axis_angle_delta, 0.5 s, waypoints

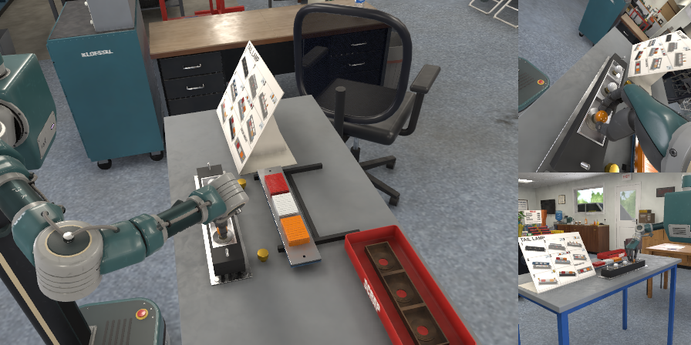R 498 -133 65, 1 0 -100, -11 99 -1, 18, tips 15 30 124, 24 64 125, 6 63 125, -10 43 55, -22 42 50. Base. Camera 548 -892 828, 5 78 -62, 99 -11 -5

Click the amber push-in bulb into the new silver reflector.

position: 0.0 0.0 -0.3; rotation: -0.91 0.08 -0.40 0.1; gripper: 2.5; thumb: 0.0 -0.4 0.0; index: 0.0 0.4 0.0; middle: 0.0 0.4 0.0; ring: 0.0 0.0 0.0; little: 0.1 0.0 0.1
base: 0.0 0.0 0.0
